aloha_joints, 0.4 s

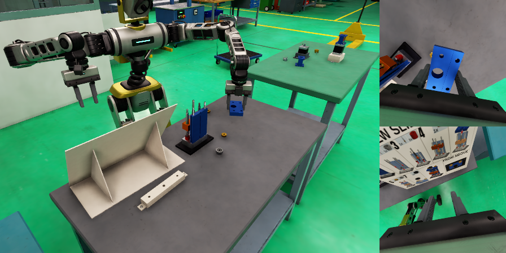R joints 109 81 -91 116 -84 98 -145, 377 -366 293, 14 0 -99, 0 -100 0, 40. L joints 99 31 -114 68 -75 76 -8, 556 220 163, 0 0 -100, 67 74 0, 59. Torso joints 427. Base. Camera 1233 -534 703, -68 49 -55, 59 81 0
[1.736, 0.543, -1.982, 1.194, -1.312, 1.328, -0.142, 0.53, 1.906, 1.418, -1.587, 2.020, -1.466, 1.716, -2.536, 0.36, 0.427, 0.000, 0.000, 0.000]

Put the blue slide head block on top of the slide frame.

[1.845, 0.437, -1.930, 1.271, -1.262, 1.424, -0.261, 0.44, 1.905, 1.420, -1.587, 2.021, -1.466, 1.715, -2.537, 0.36, 0.428, 0.000, 0.000, 0.000]
